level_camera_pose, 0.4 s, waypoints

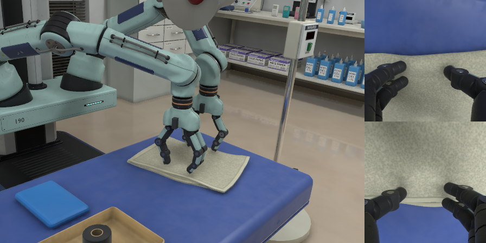R 28 526 1024, 3 100 -3, 89 -4 -45, 64, tips 0 -44 176, 15 42 178, -15 42 178. L 107 526 1179, 0 100 3, 90 2 -45, 64, tips 0 44 177, 15 -43 178, -15 -43 178. Camera 569, 2 36 93, 100 -7 0
R507632506503600497589496455064t500500500i500500500m500500500 L527632545500600503590502455064t500500500i500500500m500500500

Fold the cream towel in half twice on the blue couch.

R507636506501600498590498456064m500501500 L527636545500600503590501456064
